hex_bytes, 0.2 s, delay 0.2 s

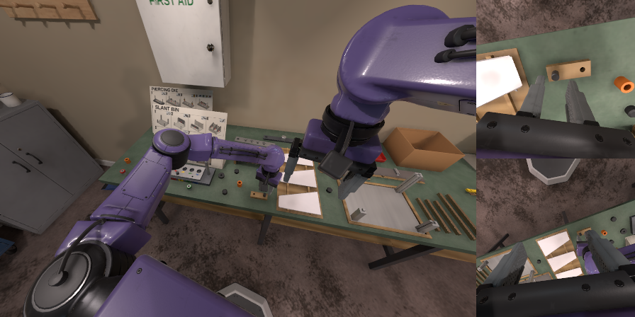R 152 262 188, 0 100 0, -92 0 39, 94. L 125 617 401, 0 100 -1, -85 0 52, 34. Base. Head 23 46. Camera 683, 0 72 69, 100 0 0

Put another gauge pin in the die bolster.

80080080080080080000080C7F7883800800800A3B800800800800800
